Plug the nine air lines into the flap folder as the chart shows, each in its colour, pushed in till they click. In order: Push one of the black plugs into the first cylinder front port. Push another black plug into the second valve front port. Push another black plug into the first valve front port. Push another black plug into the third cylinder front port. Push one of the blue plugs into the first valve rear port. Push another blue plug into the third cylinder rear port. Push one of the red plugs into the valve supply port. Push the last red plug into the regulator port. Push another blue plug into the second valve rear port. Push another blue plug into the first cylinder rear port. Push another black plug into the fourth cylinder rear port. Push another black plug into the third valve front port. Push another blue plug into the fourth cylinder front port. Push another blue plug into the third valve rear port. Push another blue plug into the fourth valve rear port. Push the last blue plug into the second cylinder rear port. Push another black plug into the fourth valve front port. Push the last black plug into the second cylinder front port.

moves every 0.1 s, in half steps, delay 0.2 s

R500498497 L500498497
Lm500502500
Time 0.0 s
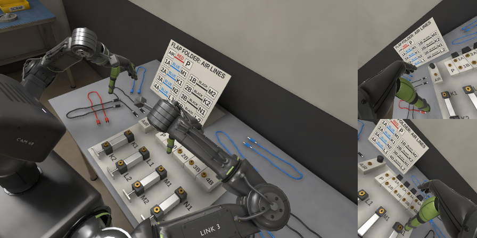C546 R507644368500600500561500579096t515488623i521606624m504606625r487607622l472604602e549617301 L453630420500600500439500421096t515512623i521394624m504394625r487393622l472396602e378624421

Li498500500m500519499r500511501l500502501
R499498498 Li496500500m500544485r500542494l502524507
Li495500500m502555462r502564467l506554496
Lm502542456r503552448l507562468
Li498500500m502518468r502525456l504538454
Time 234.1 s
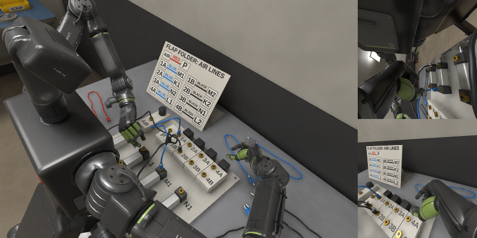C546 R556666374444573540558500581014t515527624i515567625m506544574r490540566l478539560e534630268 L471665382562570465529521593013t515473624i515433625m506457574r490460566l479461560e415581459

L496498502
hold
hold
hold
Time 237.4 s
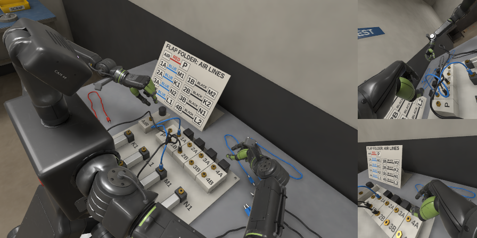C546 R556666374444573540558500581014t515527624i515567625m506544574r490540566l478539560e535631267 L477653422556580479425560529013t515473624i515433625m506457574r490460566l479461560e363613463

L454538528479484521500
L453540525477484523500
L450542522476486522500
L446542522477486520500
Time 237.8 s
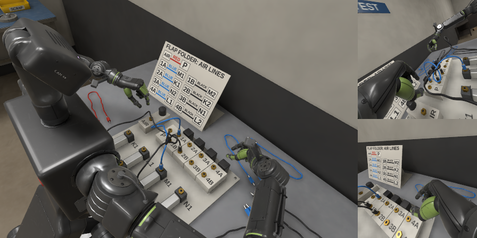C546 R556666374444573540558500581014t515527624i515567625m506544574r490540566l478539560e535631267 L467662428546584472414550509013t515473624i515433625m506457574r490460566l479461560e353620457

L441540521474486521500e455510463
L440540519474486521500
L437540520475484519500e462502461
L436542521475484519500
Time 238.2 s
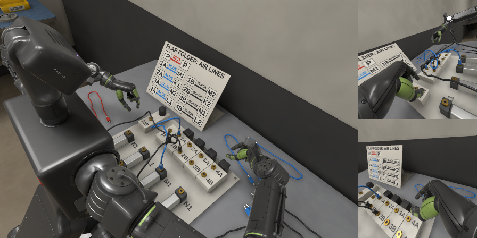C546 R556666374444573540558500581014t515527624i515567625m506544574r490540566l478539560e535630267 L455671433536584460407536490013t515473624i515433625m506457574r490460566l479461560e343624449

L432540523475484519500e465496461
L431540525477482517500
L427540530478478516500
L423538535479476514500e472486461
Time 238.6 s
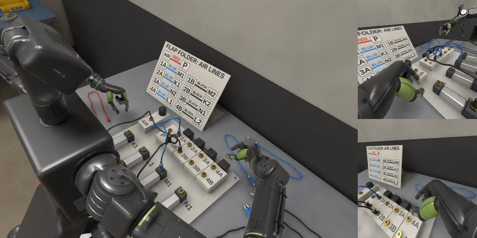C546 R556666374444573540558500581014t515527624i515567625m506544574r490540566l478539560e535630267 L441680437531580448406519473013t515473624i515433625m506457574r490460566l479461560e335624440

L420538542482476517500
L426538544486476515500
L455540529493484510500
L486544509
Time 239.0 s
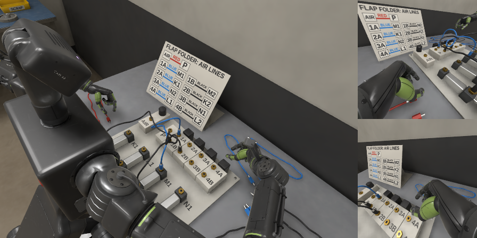C546 R555666374444573540558500581014t515527624i515567625m506544574r490540566l478539560e535631267 L424689445532575443411503455013t515473624i515433625m506457574r490460566l479461560e328621431

L502544501
L504542501
L502526501
hold
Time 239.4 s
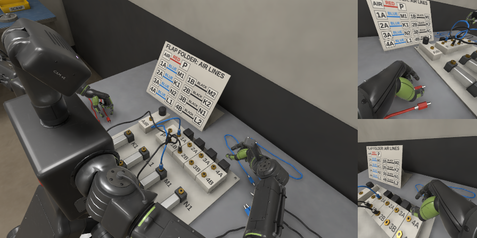C546 R556666374445573540558500581014t515527624i515567625m506544574r490540566l478539560e535631267 L420698448533575442413500450013t515473624i515433625m506457574r490460566l479461560e329622432

hold
hold
hold
L501498498
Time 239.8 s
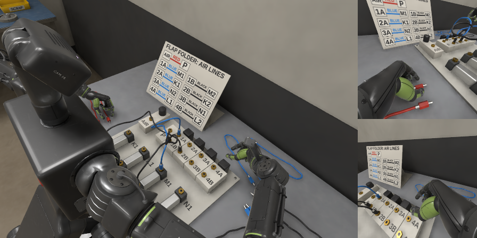C546 R555666374444573540558500581014t515527624i515567625m506544574r490540566l478539560e535631267 L420700448533575443413500450013t515473624i515433625m506457574r490460566l479461560e330623434

L504500498
hold
L501498498
hold
hold
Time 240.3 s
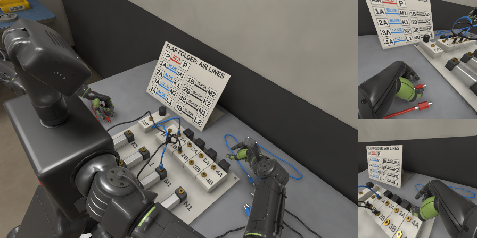C546 R556666374444573540558500581014t515527624i515567625m506544574r490540566l478539560e535631267 L421701448533575443413500450013t515473624i515433625m506457574r490460566l479461560e330623434

L497510500
L496520502500498500500e509500512
L499518502
L500512500
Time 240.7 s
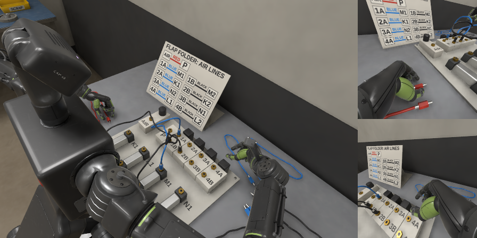C546 R555666374444573540558500581014t515527624i515567625m506544574r490540566l478539560e535631267 L421702448533575443413500450013t515473624i515433625m506457574r490460566l479461560e330623435

L500508500e507498510
L498506499
hold
hold
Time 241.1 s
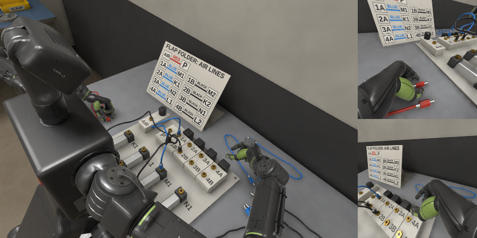C546 R556666374444573540558500581014t515527624i515567625m506544574r490540566l478539560e535630267 L420705448533575443414500450013t515473624i515433625m506457574r490460566l479461560e332623437

Lt499495500i500505500
hold
Lt499495500i500506500
Lt499495500i500506500
Lt499495500i501506500
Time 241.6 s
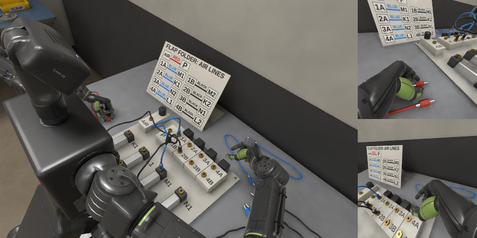C546 R556666374444573540558500581014t515527624i515567625m506544574r490540566l478539560e535630267 L420705448533575443414500450009t516470625i515436626m506457574r490460566l479461560e332623437

Lt499495500i501506500
Lt499498499i500503499
Lt500486495i502514495m500500499r500500499l500500498
Lt502475489i505525488m500500497r500500497l500500497
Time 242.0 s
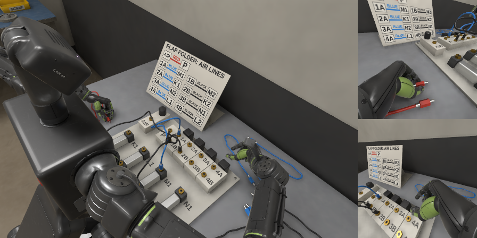C546 R555666374444573540558500581014t515527624i515567625m506544574r490540566l478539560e535630267 L420705448533575443414500450003t516467625i516441626m506457574r490460566l479461560e332623437

Lt503467485i506531484
L501488498t502476490i505524489m500500497r500500497l501500497
L501474498t501484495i503516494m500500497r500500497
L500456497t500486495i502514494m500500497l501499497
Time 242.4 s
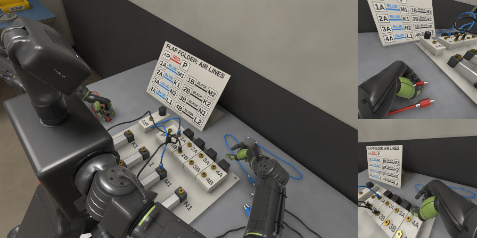C546 R556666374444573540558500581014t515527624i515567625m506544574r490540566l478539560e535630267 L420705448533575443414500450000t516465624i516443625m507457572r490460564l479461557e332623437

L501444498500502500500m500500497r500500497
L513454500506512499500m500500497l500500498
L523472500513522500500t501483494i503518493m500500497r500499497l500500498
L530482503517528498500t501485495i503516494m500500497
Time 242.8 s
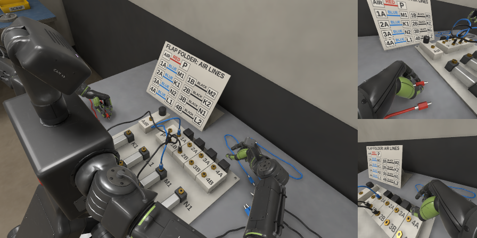C546 R555666374444573540558500581014t515527624i515567625m506544574r490540566l478539560e535630267 L421697448533575443413500450001t516465624i516442625m507456568r490460560l480460554e330619434

L530484503517530498500t501486496i502515495m500500497r500499498
L530484503515530497500t501486495r499499498l500499499
L529486502515530497500m500499498
L529486502515532497500
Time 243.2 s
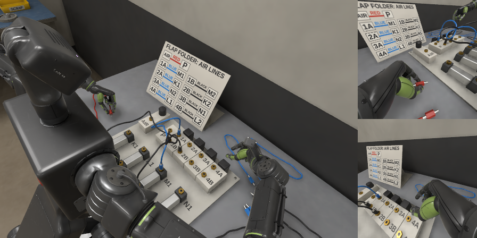C546 R556666374444573540558500581014t515527624i515567625m506544574r490540566l478539560e535630267 L426692448523581446405505468001t516465624i516442625m507456565r491459558l479460552e334619439

L529484502516532495500
L529484502516530495500i503515494r500498499l500499499
L528484499515530494500
L528484499515530494500
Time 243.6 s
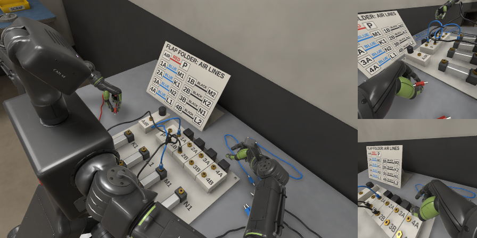C546 R556666374444573540558500581014t515527624i515567625m506544574r490540566l478539560e535630267 L432690449513587452401511492002t516465624i516442626m507455563r490459556l479459551e340620446

L528484499515530494500
L528484499513530493500
L527486501513530490500
L528484499513530490500
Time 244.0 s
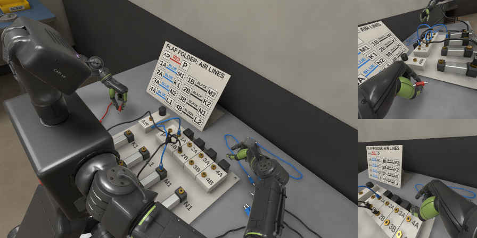C546 R556666374444573540558500581014t515527624i515567625m506544574r490540566l478539560e535630267 L438687450507591460402515517002t516465624i517442625m507455563r490457556l478458551e346621452

L530484497513530490500
L530486497513532490500
L528486499513532490500t502485495
L528486496511530488500
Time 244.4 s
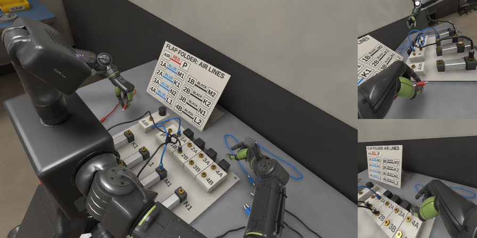C546 R556666374444573540558500581014t515527624i515567625m506544574r490540566l478539560e535630267 L445684450505594468410519540002t516465624i517442625m507455563r490457556l478458551e353622458

L528486496510530487500
L528488496510530487500
L528488496510530487500
L528488493510530487500e544496518
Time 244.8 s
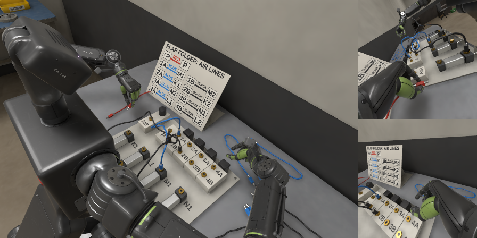C546 R556666374444573540558500581014t515527624i515567625m506544574r490540566l478539560e535630267 L451681450507596475424522562002t516466624i517443625m507455563r490457556l478458551e362623462

L526488495510530487500
L526488495508530486500
L528490493507530485500
L526492492507530485500
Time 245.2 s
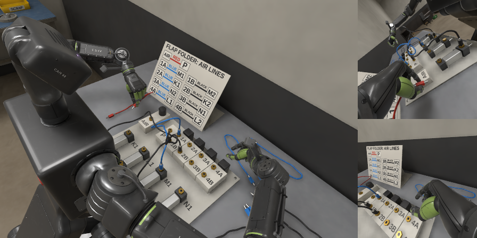C546 R556666374444573540558500581014t515527624i515567625m506544574r490540566l478539560e535630267 L458679450511597480443523579002t517466624i517443625m507455563r490457556l478458551e371622466

L526492492507530485500
L526492489507530485500
L526492489506530482500
L524494491503530482500
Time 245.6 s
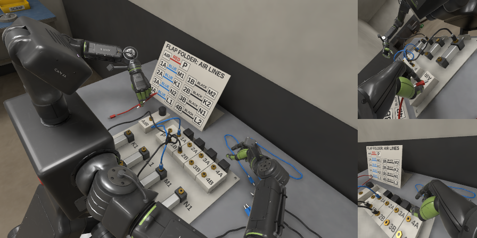C546 R556666374444573540558500581014t515527624i515567625m506544574r490540566l478539560e535630267 L464678448517597481465524591002t517466624i517443625m507455563r490457556l478458551e379623468

L524494488503530482500
L524494488503530482500
L524496488503530482500
L523498487503528482500
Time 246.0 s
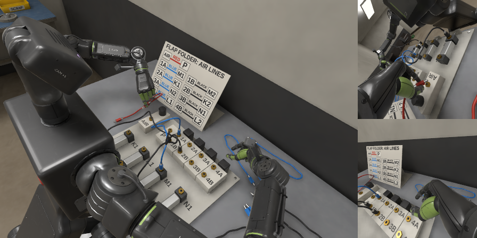C546 R556666374444573540558500581014t515527624i515567625m506544574r490540566l478539560e535630267 L471676446525594479490524597002t518466624i517443625m507455563r490457556l478458551e387625470

L521498486502528481500
L522500484502530481500e537502501
L522500484500530480500
L521500483499528482500
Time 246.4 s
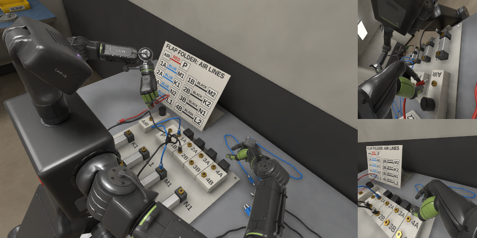C546 R556666374444573540558500581014t515527624i515567625m506544574r490540566l478539560e535630266 L476676443533591475514522597002t518466624i517443625m507455563r490457556l478458551e395626470

L520498480499528482500
L520502480497528480500
L519504482497528480500
L519504482497528480500
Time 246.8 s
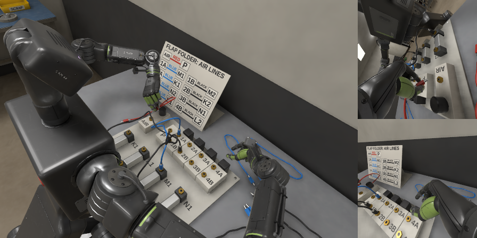C546 R556666374444573540558500581014t515527624i515567625m506544574r490540566l478539560e535631266 L482676439539586466538518591002t518466624i517443625m507455563r490457556l478458551e403628470

L520504480497528480500
L520506480496528479500
L520506480496528479500
L520506480493526480500
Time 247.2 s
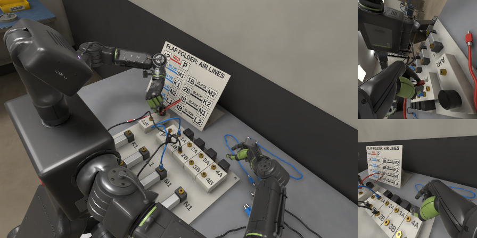C546 R556666374444573540558500581014t515527624i515567625m506544574r490540566l478539560e535631266 L487677435543579455559513580002t518466624i517443625m507455563r490457556l478458551e411631469

L520504480493526480500
L519504482493528480500
L517506481493526482500
L515508481495516486500
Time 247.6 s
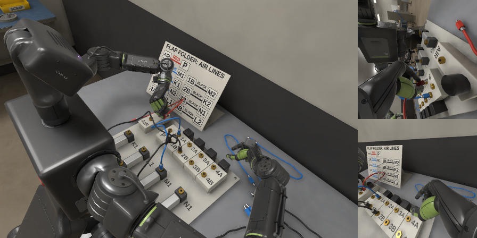C546 R556667374444573540558500581014t515527624i515567625m506544574r490540566l478539560e535631266 L492678430544569443576506565002t518466624i517443625m507455563r490457556l478458551e419634466

L511508483498508493500
L507506485
L505508486
L507508485501500498500
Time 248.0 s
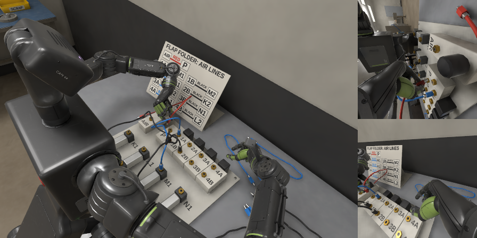C546 R556667374444573540558500581014t515527624i515567625m506544574r490540566l478539560e535631266 L496680426542562434584500554002t518466624i517443625m507455563r490457556l478458551e425637463

L505508486
L503504492
hold
hold
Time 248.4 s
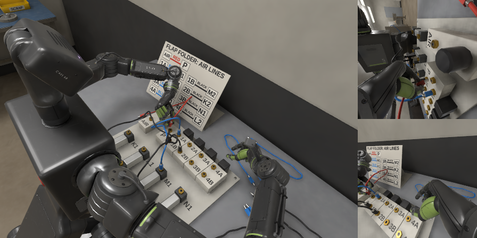C546 R556666374444573540558500581014t515527624i515567625m506544574r490540566l478539560e535631266 L498682422542562434584500554002t518466624i517443625m507455563r490457556l478458551e427638462

hold
Lt499485495
hold
L494496501
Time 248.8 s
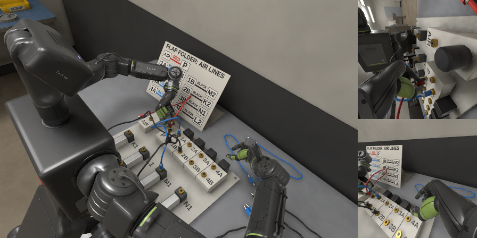C546 R556667374444573540558500581014t515527624i515567625m506544574r490540566l478539560e535631266 L498683422542562434584500554002t518466624i517443625m507455563r490457556l478458551e427638462

hold
L494498501
hold
hold
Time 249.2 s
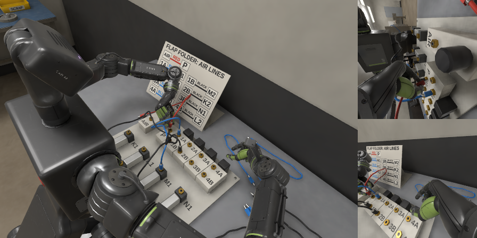C546 R556667374444573540558500581014t515527624i515567625m506544574r490540566l478539560e535631266 L498682422542562434584500554002t517466624i517443625m507455563r490457556l478458551e427638462

hold
hold
hold
hold
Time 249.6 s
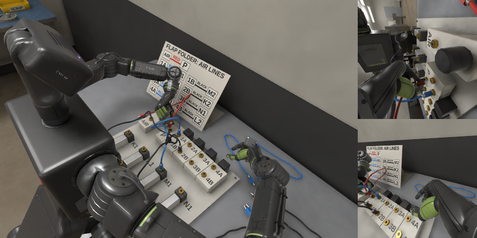C546 R556667374444573540558500581014t515527624i515567625m506544574r490540566l478539560e535631266 L497682422542562434584500554002t517466624i517443625m507455563r490457556l478458551e427638462

hold
hold
hold
hold
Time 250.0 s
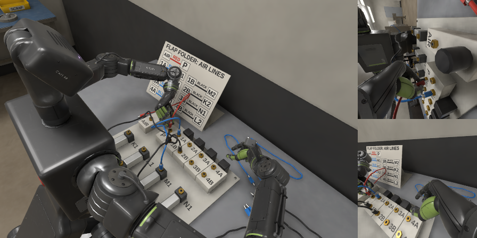C546 R556667374444573540558500581014t515527624i515567625m506544574r490540566l478539560e535631266 L497682422542562434584500554002t517466624i517443625m507455563r490457556l478458551e427638462

hold
hold
hold
hold
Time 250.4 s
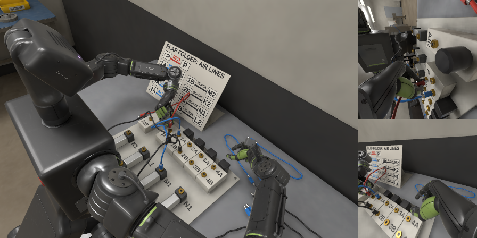C546 R556667374444573540558500581014t515527624i515567625m506544574r490540566l478539560e535631266 L497682422542562434584500554002t517466624i517443625m507455563r490457556l478458551e427638462

hold
hold
hold
hold
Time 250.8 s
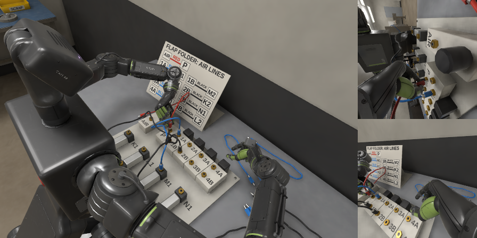C546 R556667374444573540558500581014t515527624i515567625m506544574r490540566l478539560e535631266 L497682422542562434584500554002t517466624i517443625m507455563r490457556l478458551e427638462

hold
hold
hold
hold
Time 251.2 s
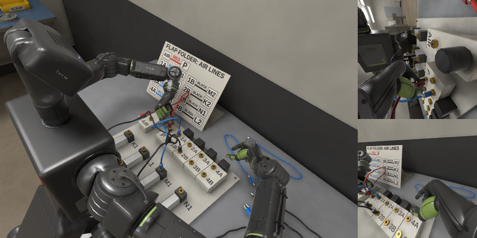C546 R556667374444573540558500581014t515527624i515567625m506544574r490540566l478539560e535631266 L497682422542562434584500554002t517466624i517443625m507455563r490457556l478458551e427638462

hold
hold
hold
hold
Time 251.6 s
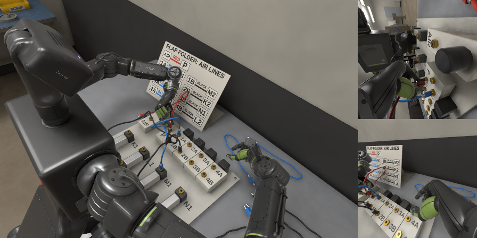C546 R556667374444573540558500581014t515527624i515567625m506544574r490540566l478539560e535631266 L497682422542562434584500554002t517466624i517443625m507455563r490457556l478458551e427638462

hold
hold
hold
hold
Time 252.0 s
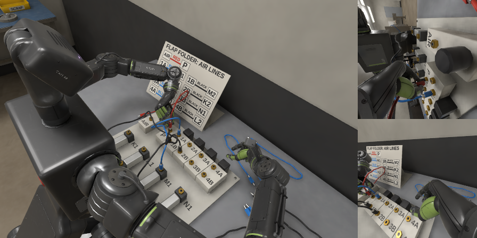C546 R556667374444573540558500581014t515527624i515567625m506544574r490540566l478539560e535631266 L497682422542562434584500554002t517466624i517443625m507455563r490457556l478458551e427638462

hold
hold
hold
hold
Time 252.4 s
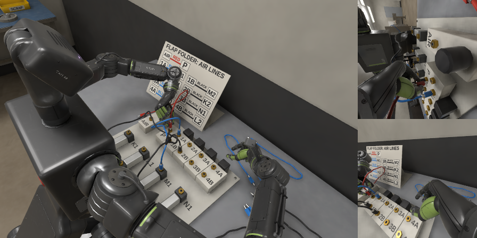C546 R556667374444573540558500581014t515527624i515567625m506544574r490540566l478539560e535631266 L497682422542562434584500554002t517466624i517442625m507455563r490457556l478458551e427638462

hold
hold
hold
hold
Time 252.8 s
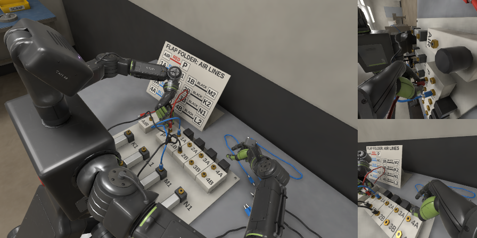C546 R556667374444573540558500581014t515527624i515567625m506544574r490540566l478539560e535631266 L497682422542562434584500554002t517466624i517443625m507455563r490457556l478458551e427638462

hold
hold
hold
hold
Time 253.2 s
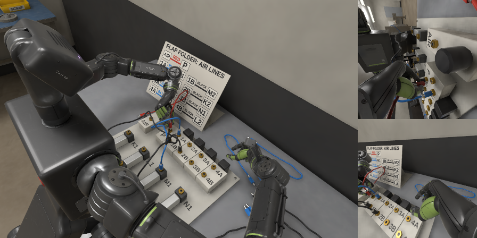C546 R556667374444573540558500581014t515527624i515567625m506544574r490540566l478539560e535631266 L497682422542562434584500554002t517466624i517443625m507455563r490457556l478458551e427638462

hold
hold
hold
hold
